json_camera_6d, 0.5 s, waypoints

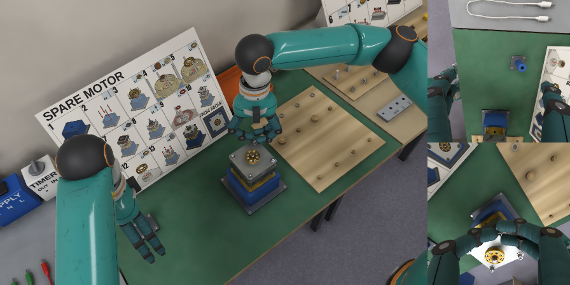R 96 -9 785, 9 64 76, 100 -7 -7, 0, tips 0 -10 129, 12 5 129, -12 9 131. L -149 155 652, 11 56 82, -56 -64 52, 126, tips 0 76 146, 12 -74 147, -12 -74 147. Base. Camera 778, -11 -56 -82
{"right": {"position": [0.096, -0.009, 0.785], "rotation": [-0.010, -0.765, 0.644, 0.995, -0.069, -0.066], "gripper": 0.000, "thumb": [0.000, -0.010, 0.129], "index": [0.012, 0.005, 0.129], "middle": [-0.012, 0.009, 0.131]}, "left": {"position": [-0.149, 0.155, 0.652], "rotation": [-0.819, 0.520, -0.242, -0.563, -0.645, 0.517], "gripper": 0.126, "thumb": [0.000, 0.076, 0.146], "index": [0.012, -0.074, 0.147], "middle": [-0.012, -0.074, 0.147]}, "base": [0.000, 0.000, 0.000]}

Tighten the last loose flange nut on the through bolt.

{"right": {"position": [0.101, -0.007, 0.783], "rotation": [0.770, -0.531, 0.352, 0.631, 0.556, -0.541], "gripper": 0.000, "thumb": [0.000, -0.005, 0.126], "index": [0.012, 0.004, 0.128], "middle": [-0.012, 0.004, 0.128]}, "left": {"position": [-0.149, 0.155, 0.652], "rotation": [-0.819, 0.520, -0.242, -0.563, -0.645, 0.517], "gripper": 0.126, "thumb": [0.000, 0.076, 0.146], "index": [0.012, -0.074, 0.147], "middle": [-0.012, -0.074, 0.147]}, "base": [0.000, 0.000, 0.000]}
